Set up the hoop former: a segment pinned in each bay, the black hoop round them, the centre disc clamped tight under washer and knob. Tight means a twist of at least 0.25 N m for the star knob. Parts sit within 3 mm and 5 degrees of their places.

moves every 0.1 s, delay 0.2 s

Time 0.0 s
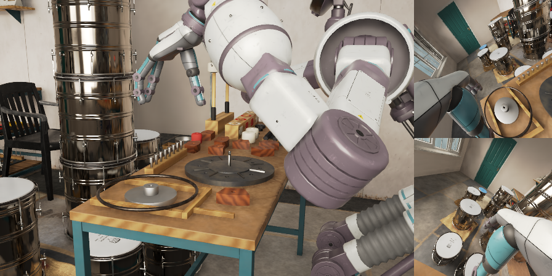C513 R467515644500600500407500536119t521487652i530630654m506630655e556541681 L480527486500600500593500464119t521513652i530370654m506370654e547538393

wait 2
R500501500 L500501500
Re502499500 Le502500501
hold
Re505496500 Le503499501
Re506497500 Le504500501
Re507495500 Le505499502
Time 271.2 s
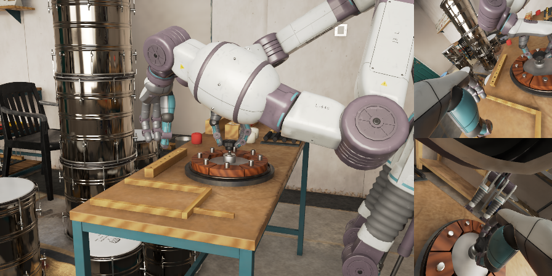C513 R519570558500600500597500477036t522531653i534588654m509588654e562502642 L470554500500600500548500412056t521481653i534404655m509403655e575537431

R500503500t502531490i497482495
hold
R500501500
hold
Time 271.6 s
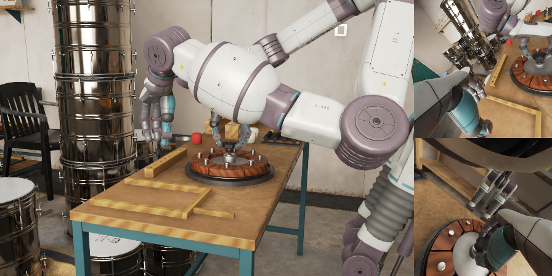C513 R519572558500600500597500477036t522531653i534588654m509588654e562503642 L470554500500600500548500412056t521481653i534404655m509403655e575537431

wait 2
R500501500
hold
R500501500
hold
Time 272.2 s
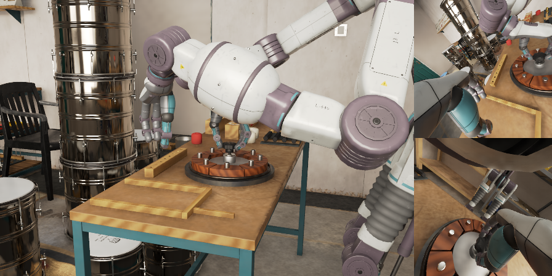C513 R519572558500600500597500477037t521531653i533588654m508588654e562503642 L470554500500600500548500412056t521481653i534404655m509403655e575537431

hold
R500501500
R500502500
hold
R500503501
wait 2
R500503500501503501500
R500503501501506501500
R500503501500510500500
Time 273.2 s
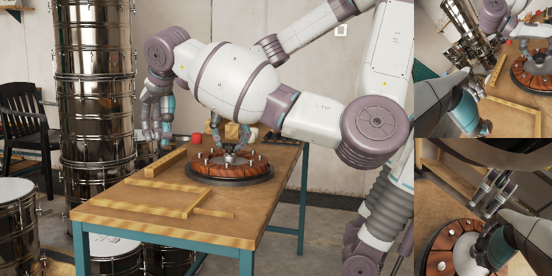C513 R519572558500600500597500477036t521531653i533588654m508588654e562503641 L470554500500600500548500412056t521481653i534404655m509403655e575537431

R500503501500514500500
R500503501500517500500
R500503501500519500500t505531490
R500503501500520500500
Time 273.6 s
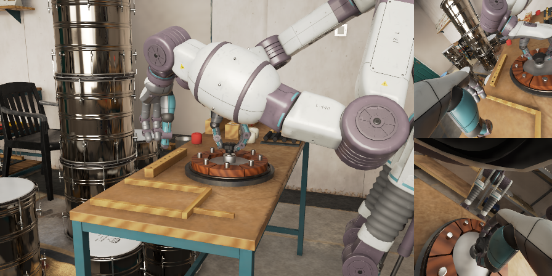C513 R519572558500600500593500464036t520531653i533588654m508588653e565505644 L470554500500600500548500412056t521481653i534404655m509403655e575537431

R500503500500521501500e516506515
R500503501499521501500e516505516
R500503501499520500500
R501503501500520500500
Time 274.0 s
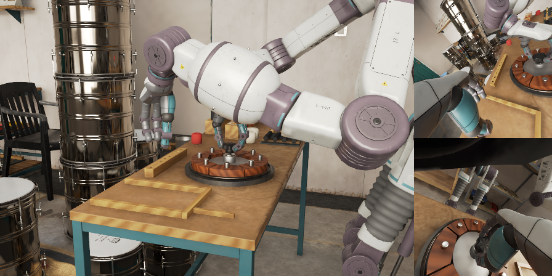C513 R519572558500600501580500440036t521531653i533588654m508588653e570507649 L470554500500600500548500412056t521481653i534404655m509403655e575537431

R501503501500520500500
R500503501500521500500
R501503501499521501500
R501503501500521501500
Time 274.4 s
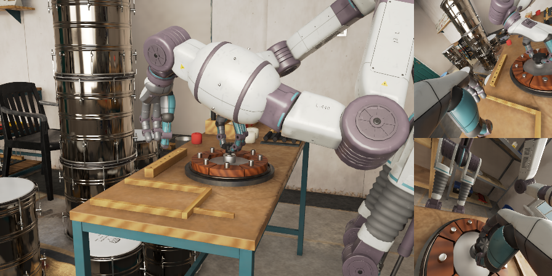C513 R519572558500600500560500420036t521531653i533588654m508588653e577510654 L470554500500600500548500412056t521481653i534404655m509403655e575537431

R500503500500520500500
R500503500500520500500
R501503501499520500500
R501503501499521501500
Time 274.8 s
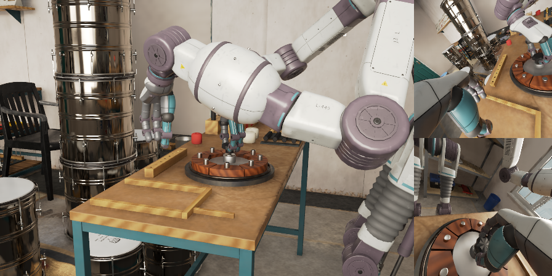C513 R519572558500600500535500406036t521531653i533588654m508588653e584513659 L470554500500600500548500412056t521481653i534404655m509403655e575537431

R501503500500521501500
R501503500500520500500e517504510
R500503500500520500500
R501503500500520500500
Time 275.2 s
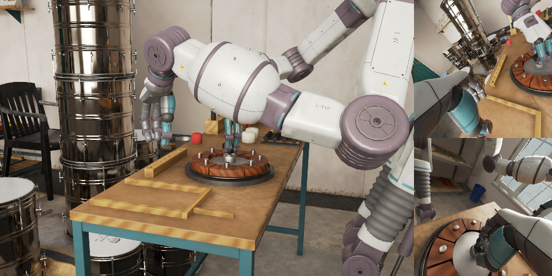C513 R519573558500600500507500400036t521531653i533588654m508588653e592515663 L470554500500600500548500412056t521481653i534404655m509403655e575537431

R501502500500520500500
R501503500500520500500
R501503500500521501500
R501503500500521501500
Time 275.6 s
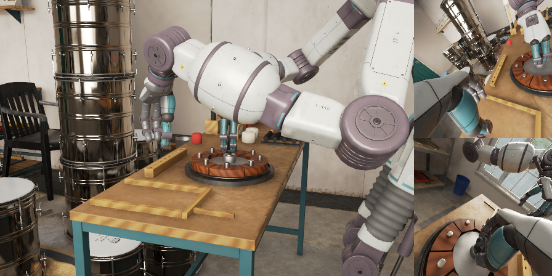C513 R520572558500600500479500402036t521531653i533588654m508588653e599517666 L470554500500600500548500412056t521481653i534404655m509403655e575537431

R500503500500520500500
R500503500500520500500
R500502499500521500500
R501502499500521500500
